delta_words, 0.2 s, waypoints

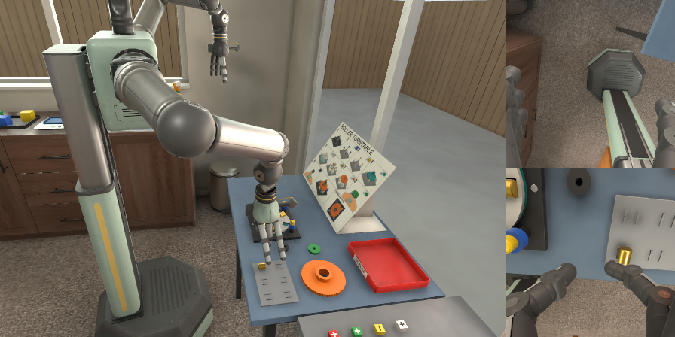R 52 615 679, 0 100 0, 33 0 -94, 27, tips 0 -23 145, 23 98 133, 0 22 146, -23 102 129. L -138 280 1365, 0 100 0, 34 0 -94, 126, tips 0 76 145, 23 -74 147, 0 -74 147, -23 -74 147. Base. Camera 696, 2 48 88, 100 -4 0

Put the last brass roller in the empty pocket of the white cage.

R left 2 down 15 near 42 cw 7 open 1t500499500i500502498m500500500r500501499 L right 0 tipaway 0 B500500500
